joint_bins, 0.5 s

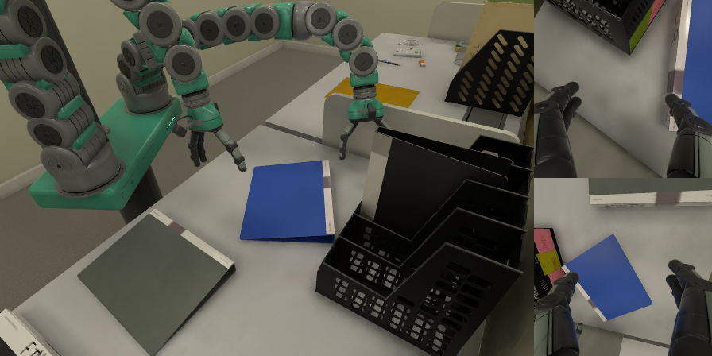R joints -1 0 3 34 -24 12 -132, 440 -251 192, 18 -14 -97, -86 45 -22, 125, tips 0 -72 146, 12 70 147, -12 70 147. L joints -34 24 13 4 13 27 8, 819 -98 117, 12 -37 -92, -99 -4 -11, 120, tips 0 69 146, 12 -68 147, -12 -68 147. Camera 644 -844 645, -12 76 -64, 99 10 -6

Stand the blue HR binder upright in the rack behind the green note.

70 142 144 121 99 146 60 253 128 128 128 128 128 128 128 128 128 130 133 128 125 136 129 122 243 128 128 128 128 128 128 128 128 128
